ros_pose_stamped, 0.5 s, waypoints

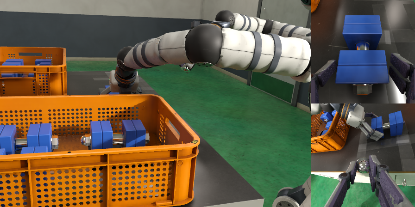R 473 38 166, 25 71 -66, 72 -59 -37, 24. L 647 200 39, 47 -47 -74, -71 -71 0, 102. Camera 57 1042 363, 45 -84 -30, -87 -49 5
right_pose: {position: {x: 0.4734, y: 0.0377, z: 0.1663}, orientation: {x: -0.852, y: -0.321, z: -0.268, w: 0.316}}
right_gripper: {position: 0.0242}
left_pose: {position: {x: 0.6473, y: 0.1995, z: 0.0391}, orientation: {x: 0.863, y: -0.358, z: 0.330, w: 0.138}}
left_gripper: {position: 0.1020}

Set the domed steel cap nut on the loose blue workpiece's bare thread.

right_pose: {position: {x: 0.4734, y: 0.0377, z: 0.1665}, orientation: {x: -0.852, y: -0.321, z: -0.269, w: 0.316}}
right_gripper: {position: 0.0000}
left_pose: {position: {x: 0.6474, y: 0.1995, z: 0.0393}, orientation: {x: 0.865, y: -0.353, z: 0.330, w: 0.136}}
left_gripper: {position: 0.0314}
